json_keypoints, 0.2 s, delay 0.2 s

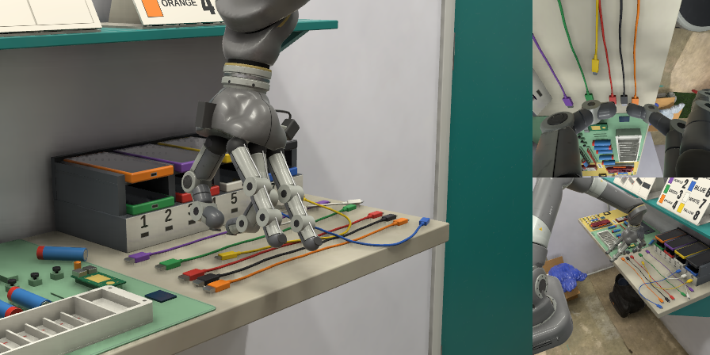R 569 387 59, -2 24 -97, -100 2 3, 14, tips 0 -20 158, 30 122 159, 0 18 160, -30 124 157. Camera -204 1061 352, 70 -68 -22, -70 -72 -1
{"arm": {"points": [571.8, 357.8, 175.4, 586.3, 386.2, 58.4, 552.1, 387.1, 59.4], "thumb": [0.0, -19.5, 157.6], "index": [30.3, 122.3, 159.1], "middle": [0.0, 18.0, 160.0], "ring": [-30.3, 124.4, 156.9]}}

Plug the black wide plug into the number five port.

{"arm": {"points": [567.6, 374.9, 174.2, 579.5, 405.1, 57.4, 545.3, 403.2, 58.5], "thumb": [0.0, -19.5, 157.7], "index": [30.3, 125.6, 156.0], "middle": [0.0, 17.6, 160.4], "ring": [-30.3, 124.4, 156.8]}}
